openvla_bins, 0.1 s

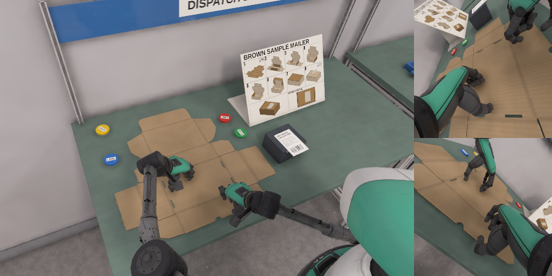R 74 228 1063, -14 58 80, -56 -71 42, 23, tips 17 21 106, 16 74 108, 6 44 75, -10 40 66, -22 39 60. L -92 158 1111, -7 66 75, -71 50 -50, 59, tips 15 -10 124, 21 -84 125, 4 -84 125, -12 -85 121, -27 -84 111. Base. Camera 1834, 7 -67 -74

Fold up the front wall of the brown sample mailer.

128 126 127 128 128 128 66 128 128 128 128 128 128 128 128 128 128 128 128 128 128 128 128 128 128 128 128 128 150 128 128 128 128 128 128 128 128 128 128 128 128 128 128 128 128 128 128
